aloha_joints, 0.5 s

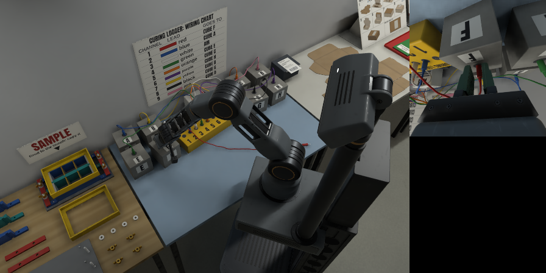R joints 1 38 106 -58 21 89, 584 -63 128, 40 -31 -86, 60 80 -1, 19. Torso joints 549. Base. Camera 79 667 1242, 24 -57 -78, -94 -34 -4
[0.009, 0.655, 1.847, -1.017, 0.374, 1.545, 0.20, 0.549, 0.000, 0.000, 0.000]

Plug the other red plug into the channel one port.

[-0.055, 0.474, 2.007, -0.974, 0.425, 1.548, 0.20, 0.549, 0.000, 0.000, 0.000]
